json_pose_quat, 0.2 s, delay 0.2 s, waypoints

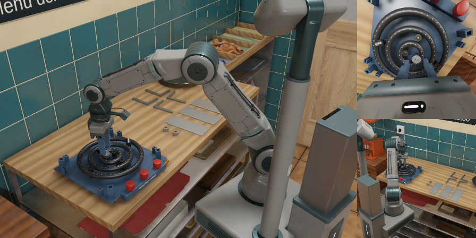R 486 354 100, 0 0 -100, -66 75 0, 37. Base. Camera -450 825 845, 64 -56 -53, -66 -76 0
{"arm": {"position": [0.486, 0.354, 0.100], "rotation": [0.000, 0.354, -0.935, -0.001], "gripper": 0.037}, "base": [0.000, 0.000, 0.000]}

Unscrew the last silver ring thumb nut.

{"arm": {"position": [0.486, 0.355, 0.072], "rotation": [0.000, 0.356, -0.935, -0.001], "gripper": 0.042}, "base": [-0.001, 0.000, 0.000]}
